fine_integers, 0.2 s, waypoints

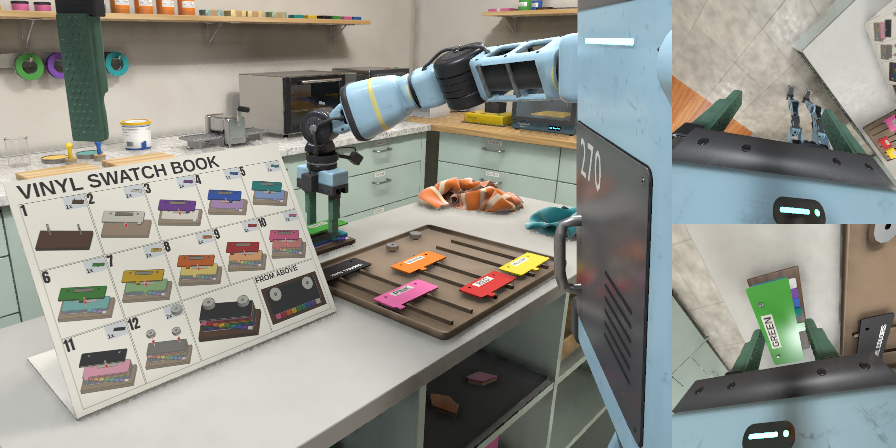R 485 -593 56, 0 0 -100, -82 57 0, 57. L 451 301 385, 0 0 -100, 0 -100 0, 110. Base. Camera 230 570 434, 18 -94 -30, -98 -19 0
48476,-59307,5613,-14561,27788,2,5691,45108,30076,38485,31405,-14,59,11000,0,0,0

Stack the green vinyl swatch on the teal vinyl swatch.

48397,-59423,4913,-14552,27795,-8,4693,45097,30059,38506,31408,-14,63,11000,3,4,-1
